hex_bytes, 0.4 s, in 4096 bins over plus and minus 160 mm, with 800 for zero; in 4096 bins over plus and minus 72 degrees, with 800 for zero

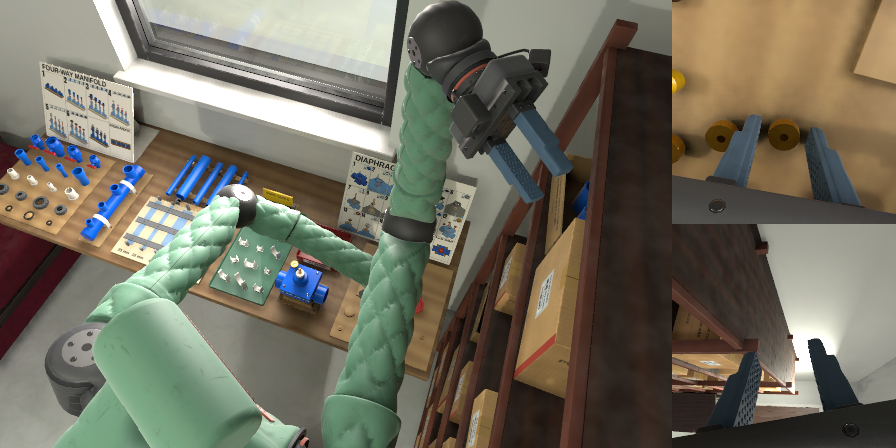R 218 392 313, 41 13 -90, 19 -98 -5, 40. L 176 1465 604, 0 100 0, 34 0 94, 38. Base. Camera 1482, 1 84 55, 100 -1 0

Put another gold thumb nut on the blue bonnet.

7F9801800800800800A1C8068007FA7FF7FB800DDF800800800
